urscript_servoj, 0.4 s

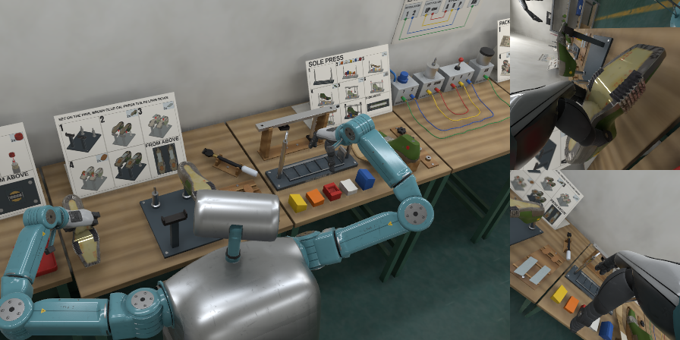R joints 54 127 -10 113 123 -73 13, 367 -432 310, 0 0 -100, 100 0 0, 96, tips 15 -12 123, 21 106 124, 4 106 125. L joints 95 72 -75 102 -68 57 104, 556 305 96, 50 0 -87, 0 100 0, 51, tips 16 -13 125, 21 -79 125, 4 -80 125. Torso joints 201. Base. Camera -572 400 1433, 60 -38 -70, -45 -89 9
servoj([0.9455, 2.2109, -0.1802, 1.9741, 2.1467, -1.2663, 0.2293]) # right
rq_move(0) # right
set_thumb([0.015, -0.012, 0.123]) # right
set_index([0.021, 0.106, 0.124]) # right
set_middle([0.004, 0.106, 0.125]) # right
servoj([1.6541, 1.2643, -1.3095, 1.7843, -1.1822, 0.9948, 1.8078]) # left
rq_move(119) # left
set_thumb([0.016, -0.013, 0.125]) # left
set_index([0.021, -0.079, 0.125]) # left
set_middle([0.004, -0.080, 0.125]) # left
set_torso([0.201])
set_base([0.000, 0.000, 0.0000])

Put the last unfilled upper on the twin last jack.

servoj([0.9478, 2.2104, -0.1826, 1.9746, 2.1463, -1.2664, 0.2286]) # right
servoj([1.7404, 1.1950, -1.2796, 1.7112, -1.1556, 1.1597, 1.8942]) # left
rq_move(158) # left
set_thumb([0.016, -0.043, 0.118]) # left
set_index([0.020, -0.059, 0.121]) # left
set_middle([0.004, -0.070, 0.123]) # left
